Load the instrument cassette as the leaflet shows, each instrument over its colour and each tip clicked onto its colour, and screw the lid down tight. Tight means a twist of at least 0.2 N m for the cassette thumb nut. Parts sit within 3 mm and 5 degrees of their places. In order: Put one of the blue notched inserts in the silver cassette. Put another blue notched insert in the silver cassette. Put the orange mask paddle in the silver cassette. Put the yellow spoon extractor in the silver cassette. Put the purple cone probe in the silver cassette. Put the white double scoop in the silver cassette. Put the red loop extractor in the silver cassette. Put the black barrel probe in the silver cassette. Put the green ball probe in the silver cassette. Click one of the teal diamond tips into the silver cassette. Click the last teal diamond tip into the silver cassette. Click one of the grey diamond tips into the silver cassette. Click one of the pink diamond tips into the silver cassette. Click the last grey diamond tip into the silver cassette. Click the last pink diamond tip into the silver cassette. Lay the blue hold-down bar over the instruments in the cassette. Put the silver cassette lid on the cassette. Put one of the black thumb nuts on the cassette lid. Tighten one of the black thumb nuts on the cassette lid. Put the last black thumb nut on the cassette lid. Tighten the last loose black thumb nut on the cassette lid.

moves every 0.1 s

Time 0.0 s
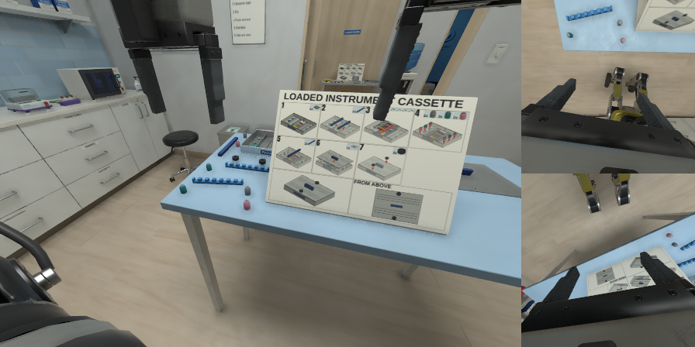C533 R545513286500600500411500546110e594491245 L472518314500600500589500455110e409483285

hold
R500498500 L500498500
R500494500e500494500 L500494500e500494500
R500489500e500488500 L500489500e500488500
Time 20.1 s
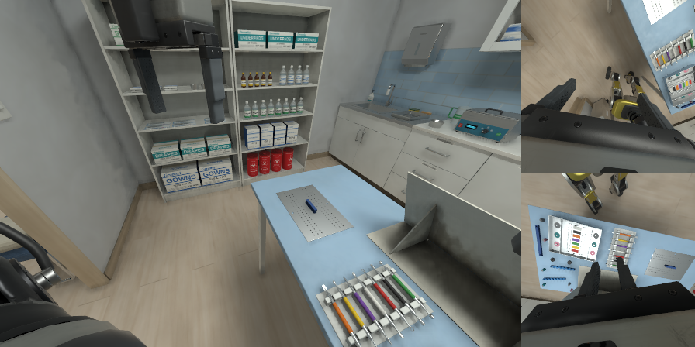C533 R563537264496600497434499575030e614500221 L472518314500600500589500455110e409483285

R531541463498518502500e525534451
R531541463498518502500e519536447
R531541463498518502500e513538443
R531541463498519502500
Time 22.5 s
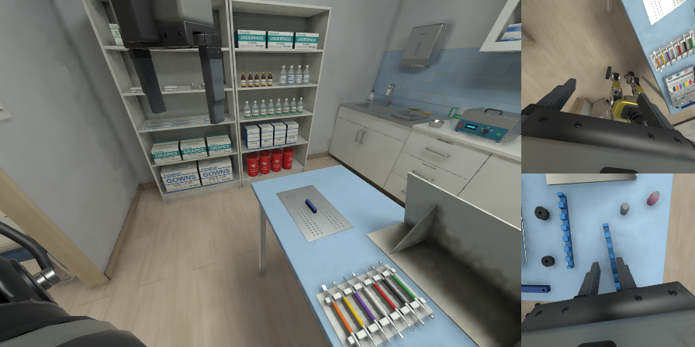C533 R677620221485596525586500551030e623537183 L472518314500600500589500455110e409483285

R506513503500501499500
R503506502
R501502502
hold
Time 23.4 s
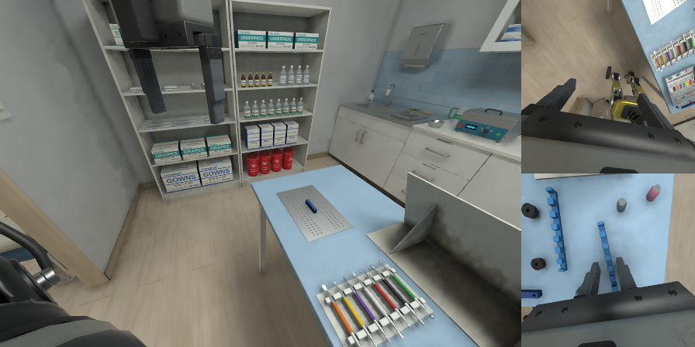C533 R678624221485596525586500551030e624540187 L472518314500600500589500455110e409483285

R500515500500501500500
R501514499
R500511500
R500507500
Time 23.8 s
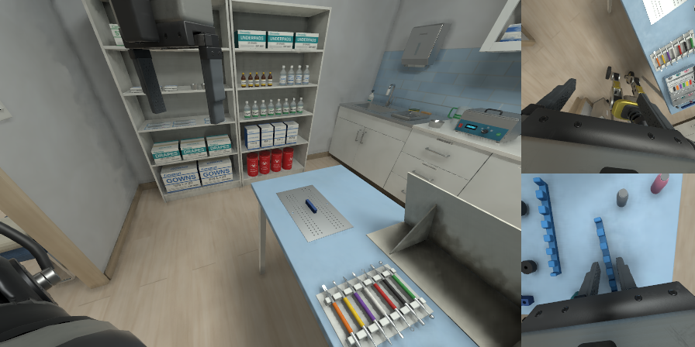C533 R678630221485596526587500550030e624543191 L472518314500600500589500455110e409483285

R500504500
R500502500
R500501500
hold
hold
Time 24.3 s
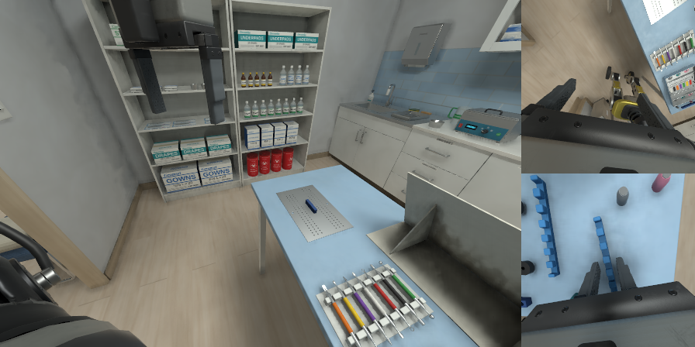C533 R678631221486596525587500550030e624544191 L472518314500600500589500455110e409483285

R500500500500500500478
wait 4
R500500500500500500496
hold
hold
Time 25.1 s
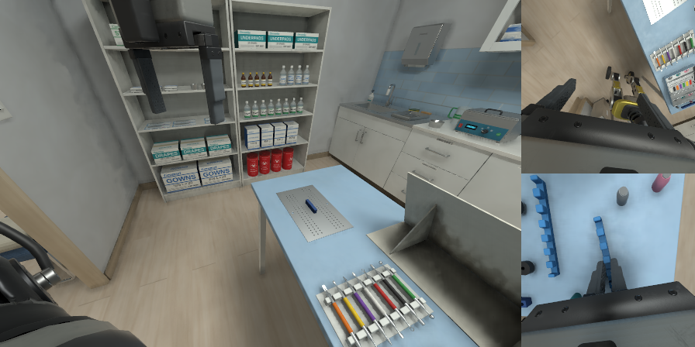C533 R678631221486596526587500550012e624544191 L472518314500600500589500455110e409483285

R500491500
R499481500
R497471500500499500500
R492466501500496500500
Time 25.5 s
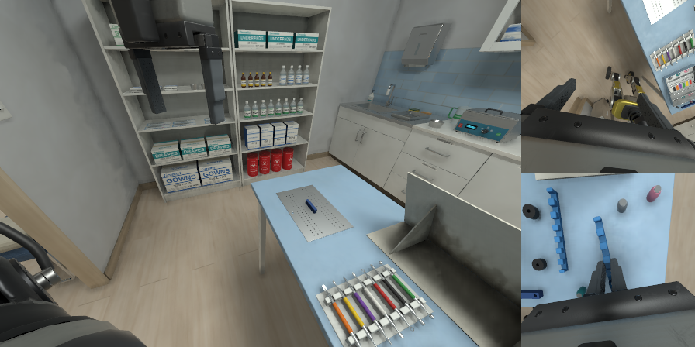C533 R677621221485596525586500551011e624539186 L472518314500600500589500455110e409483285

R482470503500492500500
R469480506500487501500
R455490509500481501500
R445496510500477501500
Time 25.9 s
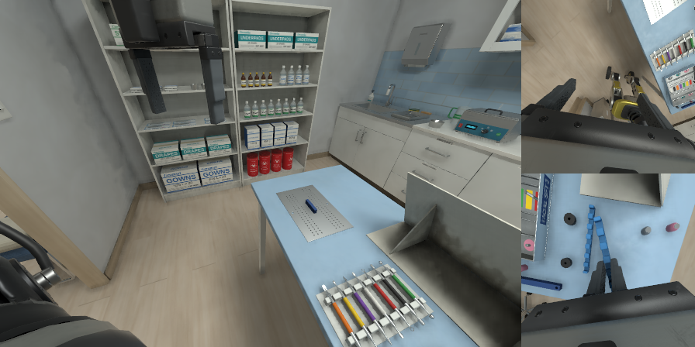C533 R661614224480596521572500569011e620536173 L472518314500600500589500455110e409483285

R439499511500474501500
R436499512500473501500
R435499512500473501500
R436499512500473501500
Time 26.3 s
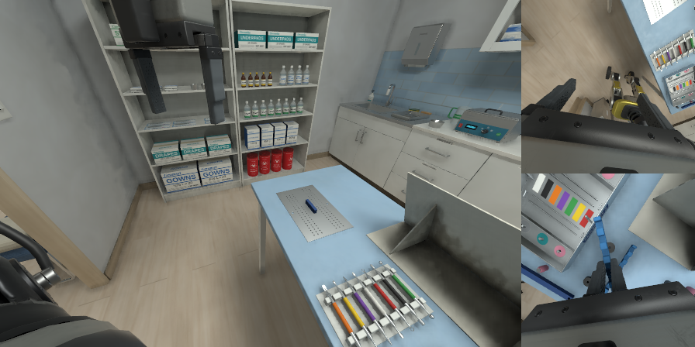C533 R634613229474596511539500592011e615537164 L472518314500600500589500455110e409483285

R436500511500473501500
R437500511500473501500
R438500511500474501500
R441500511500475501500
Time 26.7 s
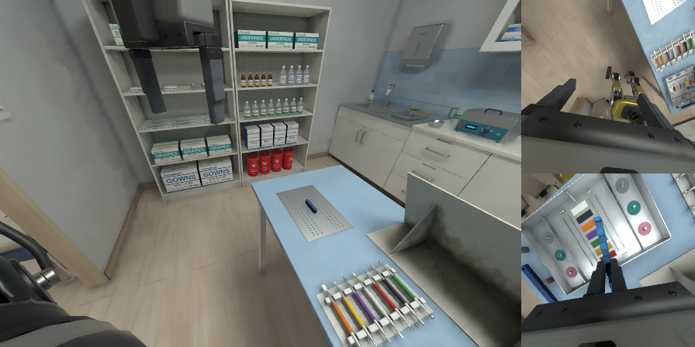C533 R607613234471596500500500600011e616537166 L472518314500600500589500455110e409483285

R449502510500478501500
R459505508500482501500
R471507505500487501500
R481508503500492500500
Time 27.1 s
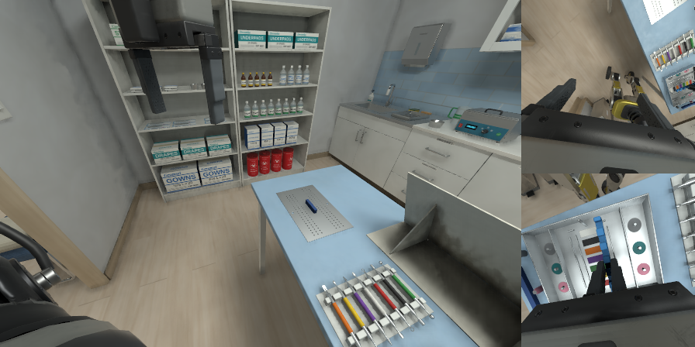C533 R591615237472596493476500597011e620537175 L472518314500600500589500455110e409483284

R490507502500496500500
R496505501
hold
hold
hold
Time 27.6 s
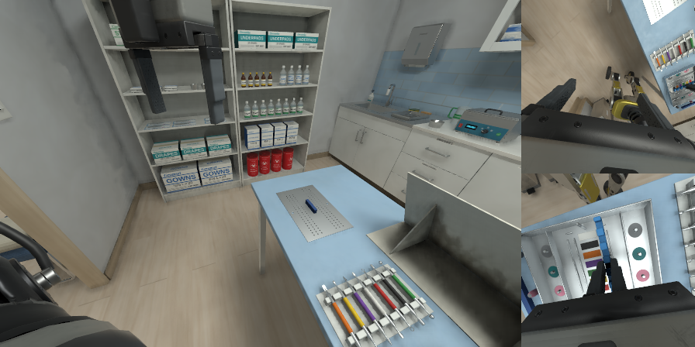C533 R589617238472596492474500596011e621537177 L472518314500600500589500455110e409483285

R500509500
R500519500
R500524500
R500523500
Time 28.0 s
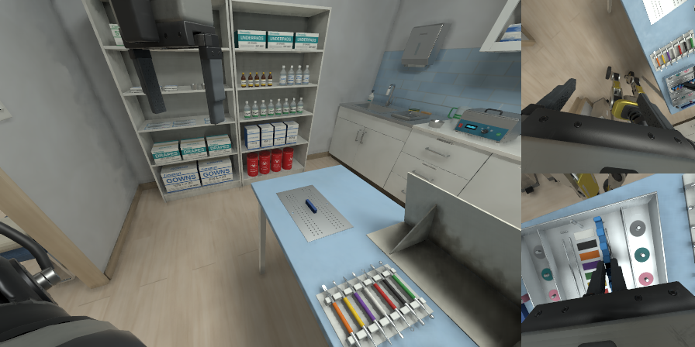C533 R589624238472596492474500597011e622538180 L472518314500600500589500455110e409483285

R500518499
R501512500e503499507
R500506500
R501504501
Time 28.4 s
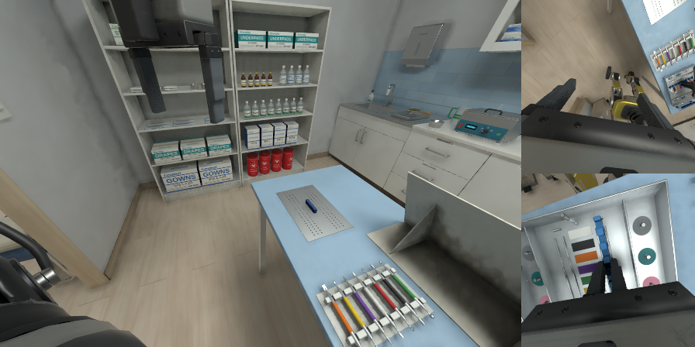C533 R589629238471595492474500596012e623538184 L472518314500600500589500455110e410483285

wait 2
R500503500
R500502501
hold
R500502502
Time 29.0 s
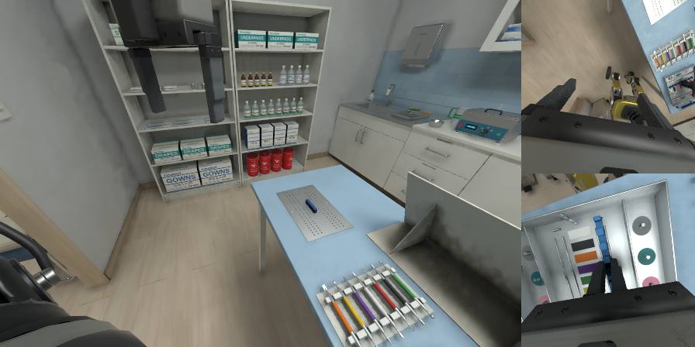C533 R589629238471595492474500596011e623538184 L472518314500600500589500455110e409483285

R500502501
R501502500
R501502499
R501502498
R502502499500500500500
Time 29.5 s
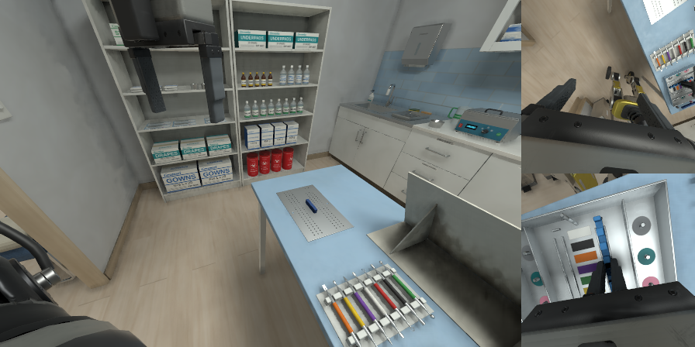C533 R589629238471595493474500597011e623538183 L472518314500600500589500455110e410482284

R502502500
hold
R499501500
R498500499
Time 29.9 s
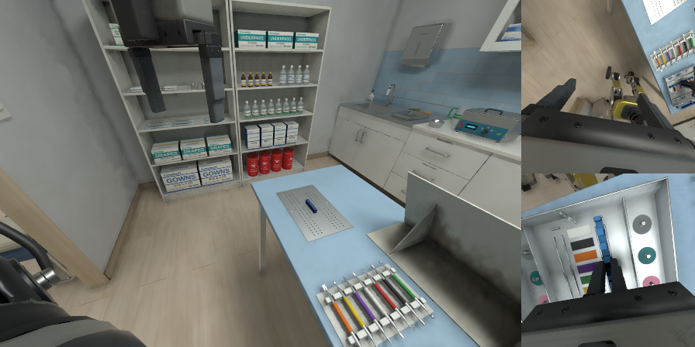C533 R590629238472596492474500596012e623538183 L472518314500600500589500455110e409482284

R497500499
R499500500
R500500500
R500501500
R500502500
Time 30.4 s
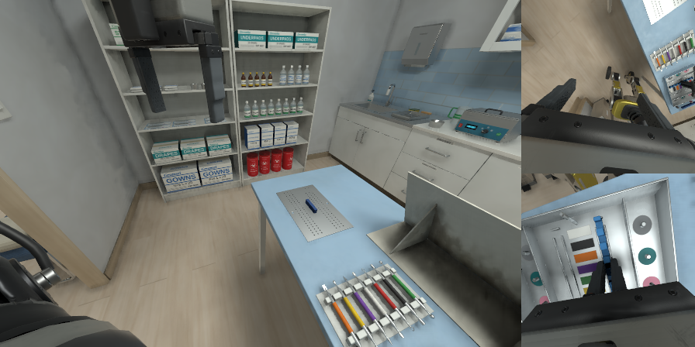C533 R589629238472596492474500597012e623539183 L472518314500600500589500455110e410482285

hold
R500502500
hold
hold
R500501500500500500514
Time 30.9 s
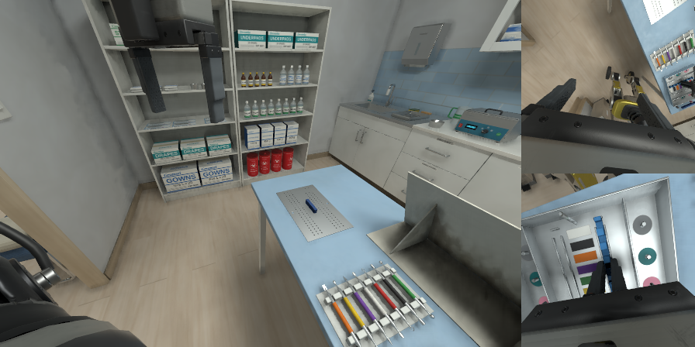C533 R589630238472596492474500596012e623539184 L472518314500600500589500455110e409482285

R500501500500500500511
hold
hold
hold
hold
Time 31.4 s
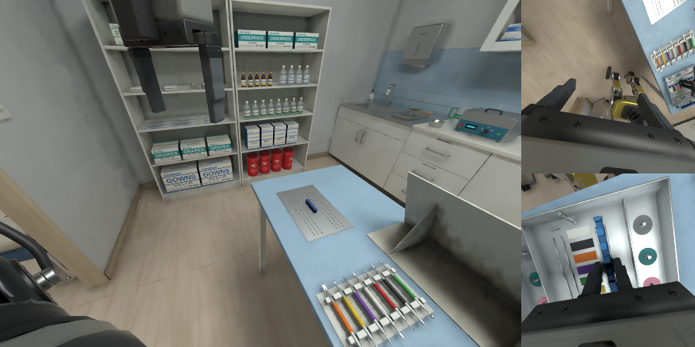C533 R589630238472596492474500596023e623539184 L472518314500600500589500455110e409482284

R500498500
R500491500
R500482500500500500508
R500473500
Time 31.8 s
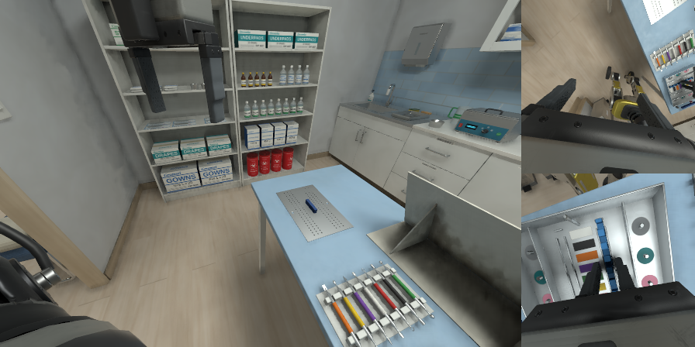C533 R589626238472596493474500596031e623538181 L472518314500600500589500455110e409482284

R500467500
R500471500
R500479500
R500487500
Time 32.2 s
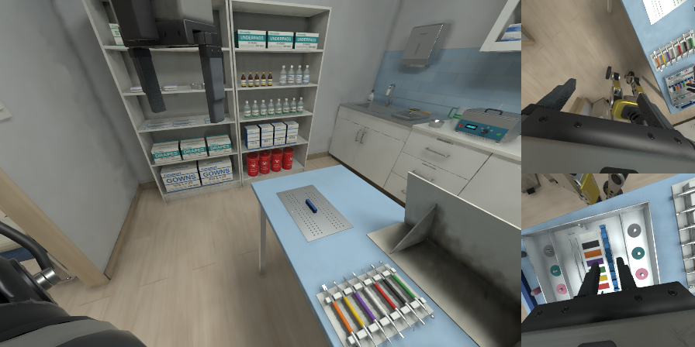C533 R589614238472596493474500596031e621536176 L472518314500600500589500455110e409483285

R500493500
hold
hold
R500500500
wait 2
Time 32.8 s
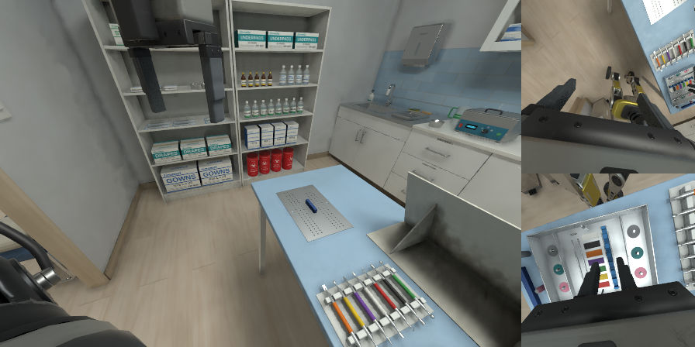C533 R589612238472596492474500596031e621536175 L472518314500600500589500455110e409482284

B500500493
B500500481
B500500468
L501500500 B500500456
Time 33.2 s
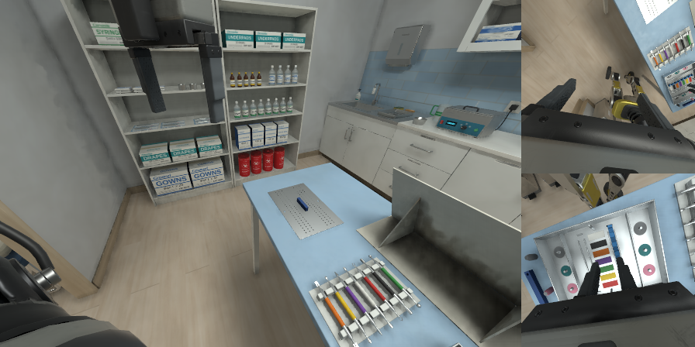C533 R589612238472596492474500596031e621536177 L472518314500600500589500454110e408483283

L501500500 B500500445
R500500499 L501500500 B500500437
B500500431
B500500426
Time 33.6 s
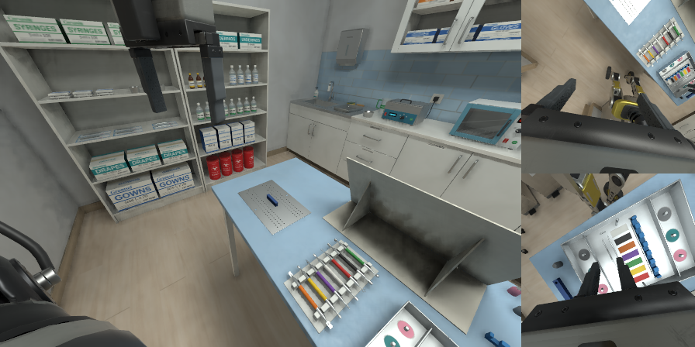C533 R589612237472596493474500597031e622536178 L472518314500600500589500454110e408482282

B500500425
B500500426
L500500500 B500500430
B500500435
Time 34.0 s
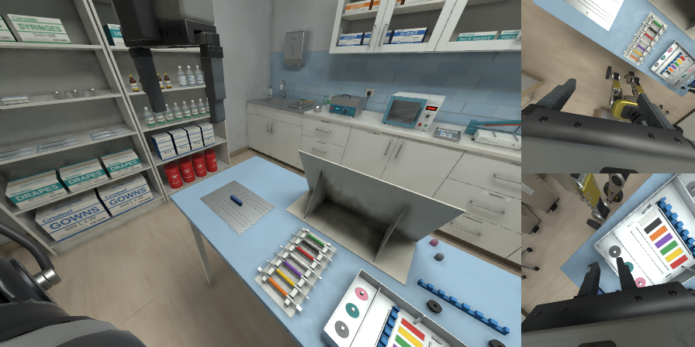C533 R589612237472596493474500596031e621536178 L472518314500600500589500455110e408482282

B500500444
B500500454
B500500465
L499500500 B500500478
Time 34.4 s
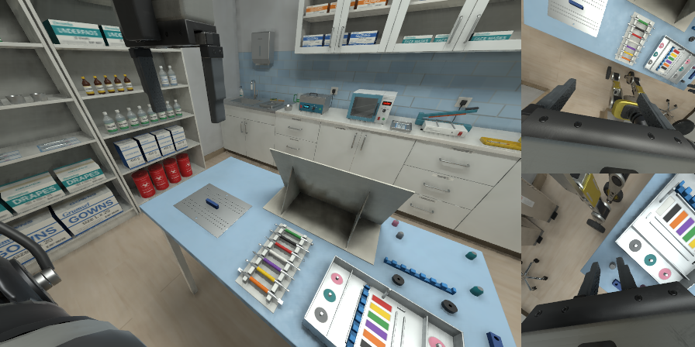C533 R589612237472596493474500596031e621536176 L472518314500600500589500455110e409482284

R500500501 B500500491
hold
L499500500
hold
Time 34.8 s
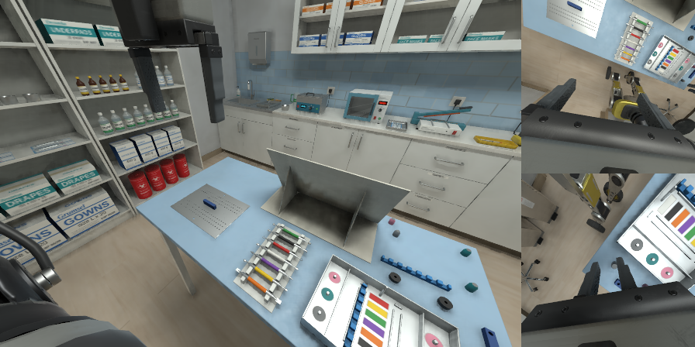C533 R589612238472596492474500596031e621536175 L472518314500600500589500454110e410482284

R500500500
hold
hold
R502500508500503500500
R505501518500506500500
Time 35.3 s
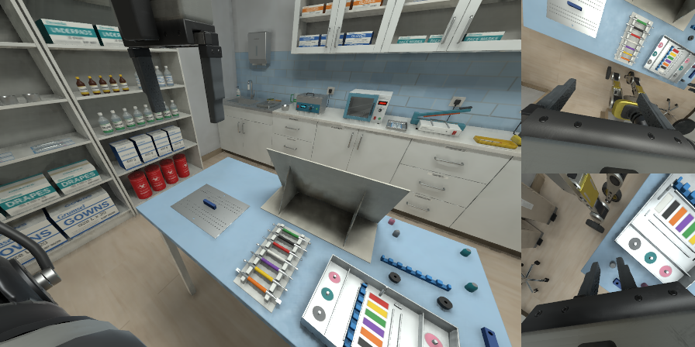C533 R590612240472596493477500597031e621536176 L472518314500600500589500454110e409483285

R509502531500510500500
R513502542500513500500
R515502552500516500500
R517503558500518500500
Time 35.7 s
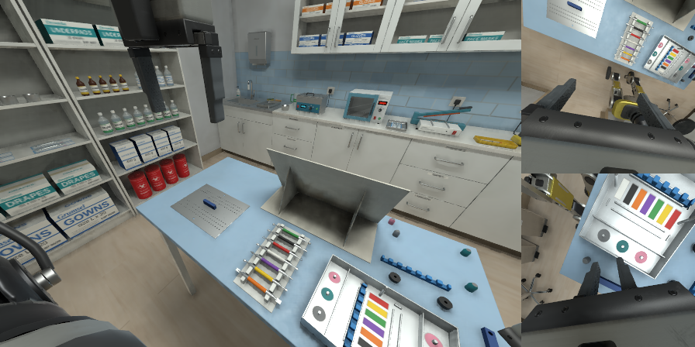C533 R596613260471596499497500600031e625536191 L472518314500600500589500455110e409482285

R518503561500519500500e504497548
R518503561501520500500
R519502561501520499500
R518503560500519500500
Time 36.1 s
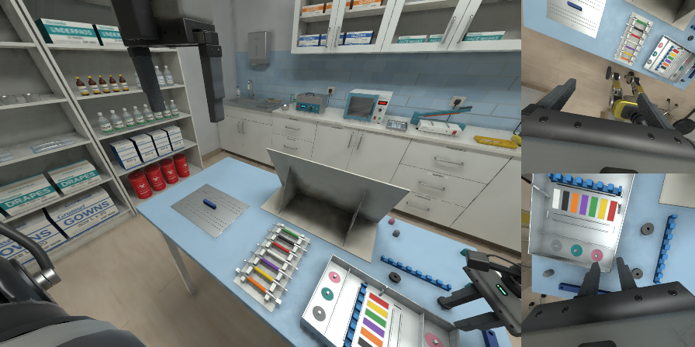C533 R604614286471596507527501596031e625536212 L472518314500600500589500455110e409482284

R518504559500519500500
R518506555501518499500
R515508547501515499500
R512511538501512500500
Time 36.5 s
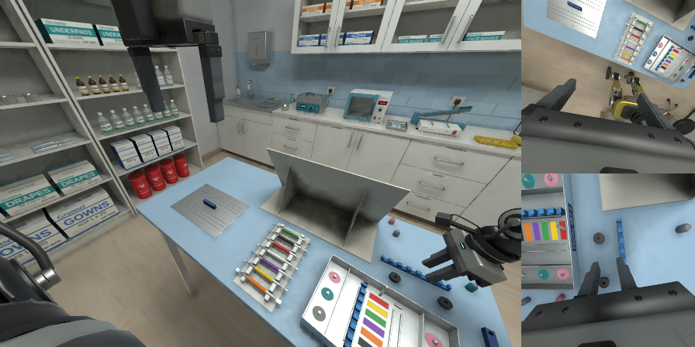C533 R610617308474595514549501587031e619540231 L472518314500600500589500455110e409482284

R509513525501508499500
R506513514501505499500
R503510506
R501507502
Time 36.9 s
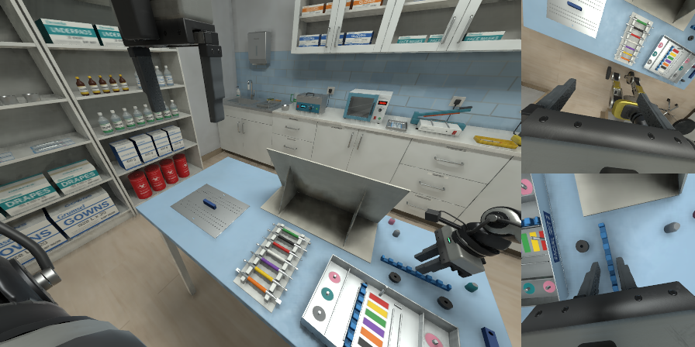C533 R612622314475595516555500584031e615544238 L472518314500600500589500455110e409482284

hold
hold
hold
R501506499
R501513499499501500500
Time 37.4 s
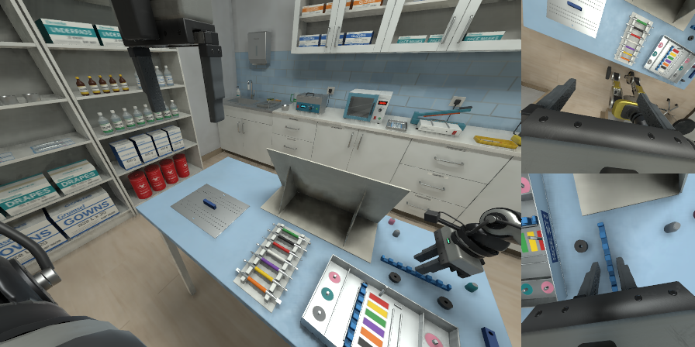C533 R612623314475595517555500584031e615545238 L472518314500600500589500455110e410482284

R501515499
R500513500500500500500
R500510500
R500507499
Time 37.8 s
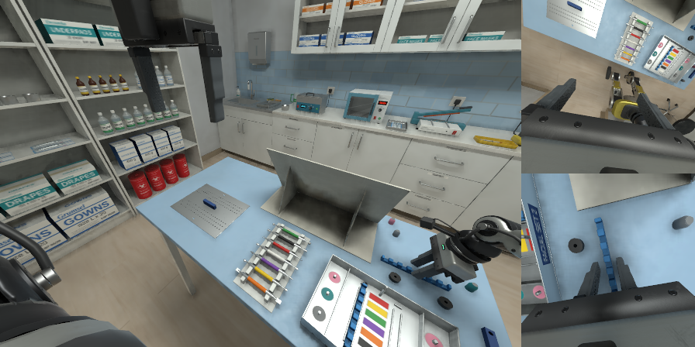C533 R612629314475596516555500583031e614548240 L472518314500600500589500455110e409482284

R501504500
R500502500
hold
R500501500
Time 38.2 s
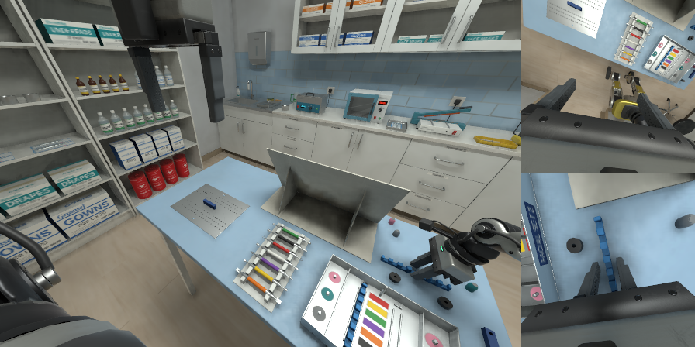C533 R612630314475596516555500583031e614549240 L472518314500600500589500455110e409482284

hold
R500500500500500500477
Re500496501
hold
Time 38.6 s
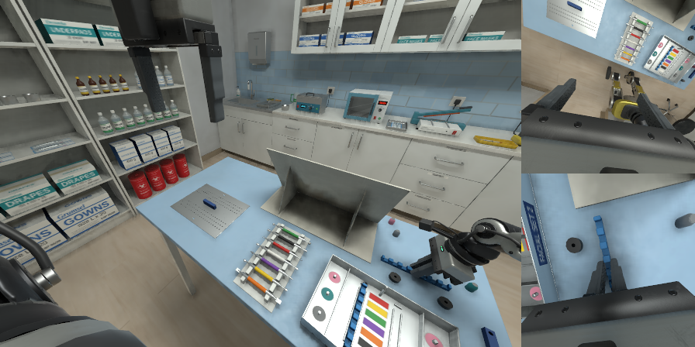C533 R613630314475596516555500583011e613549240 L472518314500600500589500455110e409482284

hold
hold
R500500500500500500496
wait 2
R500491500
R499481500
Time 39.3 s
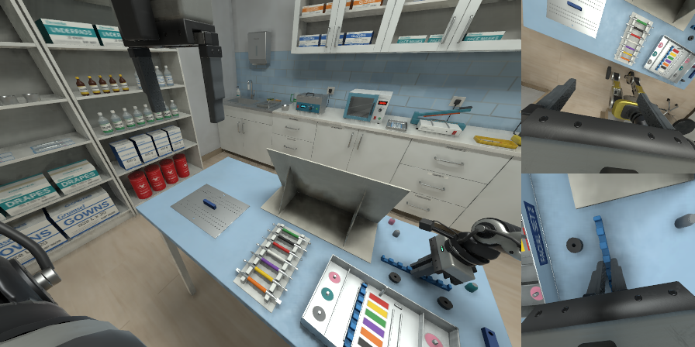C533 R613629314475596516555500583011e614548240 L472518314500600500589500455110e409482284

R499471499500502500500
R497466497500504500500
R493470493500509500500
R488480489500515500500
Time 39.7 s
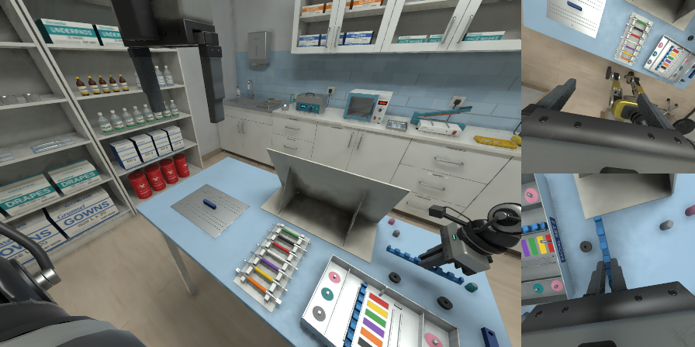C533 R611616312477596518561500579011e618540235 L472518314500600500589500455110e409482284

R482490483500522501500
R477496479500528501500
R475499476500531500500
R474499476500533500500e505484483
